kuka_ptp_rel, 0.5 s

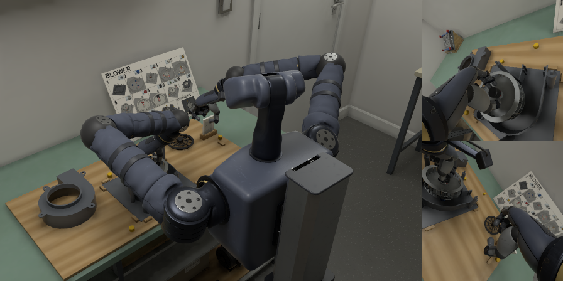R joints 125 54 -126 110 94 -42 21, 543 -196 184, 0 0 -100, 83 56 0, 18, tips 17 23 106, 17 70 108, 6 43 74, -10 40 66, -21 39 60. L joints 104 12 -111 99 75 -97 135, 527 55 110, 0 0 -100, -64 -77 0, 32, tips 15 -23 124, 24 -70 125, 6 -70 125, -9 -40 66, -22 -39 59. Torso joints 631. Base. Camera -538 649 1050, 64 -52 -57, -62 -79 2

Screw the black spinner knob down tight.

R: PTP_REL {A1 0.07, A2 -0.04, A3 0.04, A4 -0.02, A5 0.09, A6 -0.09, A7 -0.02}
R: GRIP(18.7)
L: PTP_REL {A1 2.10, A2 4.80, A3 -1.83, A4 7.24, A5 -6.87, A6 9.06, A7 -12.41}
L: GRIP(6.6)
L: SET_thumb({thumb_x 1.1, thumb_y -8.0, thumb_z -2.6})
L: SET_index({index_x -1.0, index_y 2.7, index_z -0.8})
L: SET_middle({middle_x 0.0, middle_y 3.4, middle_z -1.9})
L: SET_ring({ring_x 0.0, ring_y 0.1, ring_z -2.3})
L: SET_little({little_x 0.5, little_y -0.3, little_z -1.2})
